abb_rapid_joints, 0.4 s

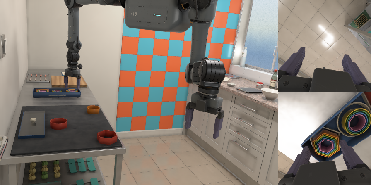R joints -3 91 -97 86 10 4 65, -13 -643 70, 1 0 -100, 44 -90 0, 77. L joints -16 -4 29 123 14 -107 -43, 274 420 190, 0 0 -100, 0 -100 0, 94. Torso joints 666. Base. Camera 1080 726 524, -78 -57 -26, -61 79 9
T_ROB_R: MoveAbsJ [-3.3,90.6,-96.8,86.4,10.5,4.1,64.5], vmax, fine, tool0;
T_ROB_R: g_MoveTo 76.6;
T_ROB_L: MoveAbsJ [-15.9,-4.4,29.4,122.6,13.9,-107.0,-42.7], vmax, fine, tool0;
T_ROB_L: g_MoveTo 94.0;
Set_torso [666.4];
Set_base [0.0,0.0,0.0];

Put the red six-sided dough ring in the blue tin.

T_ROB_R: MoveAbsJ [-0.8,94.4,-93.0,101.1,4.5,-6.5,66.0], vmax, fine, tool0;
T_ROB_R: g_MoveTo 92.2;
